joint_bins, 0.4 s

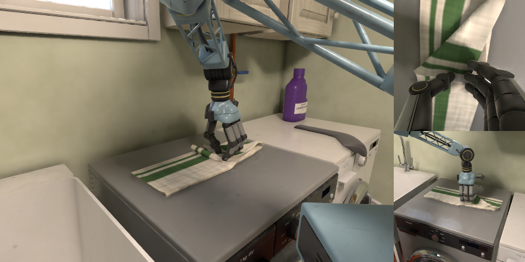R joints -76 58 -68 104 57 59 114, 644 316 34, 7 -8 -99, -60 -80 2, 19, tips 0 -21 175, 30 25 178, 0 20 176, -30 26 178. Torso joints 450. Camera -134 364 326, 96 5 -28, 5 -100 0

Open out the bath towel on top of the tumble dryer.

128 128 128 128 128 128 128 0 128 135 127 128 128 128 128 122 126 128 128 128 128
